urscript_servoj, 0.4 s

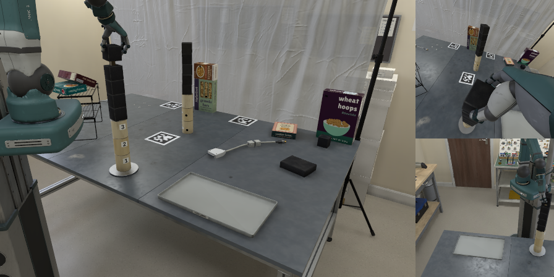R joints -63 -5 118 33 42, 238 433 572, -33 25 -91, 85 50 -17, 57, tips 15 9 125, 21 81 126, 4 82 125. Torso joints 819. Base. Camera 394 -917 730, 17 90 -39, 98 -18 1
servoj([-1.1074, -0.0831, 2.0653, 0.5692, 0.7399])
rq_move(103)
set_thumb([0.015, 0.009, 0.125])
set_index([0.021, 0.081, 0.126])
set_middle([0.004, 0.082, 0.125])
set_torso([0.819])
set_base([0.000, 0.000, 0.0000])

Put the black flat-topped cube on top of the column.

servoj([-1.1124, -0.0719, 2.0548, 0.5685, 0.7446])
rq_move(141)
set_thumb([0.015, 0.014, 0.125])
set_index([0.021, 0.079, 0.125])
set_middle([0.004, 0.080, 0.125])
set_base([0.000, 0.000, 0.0002])
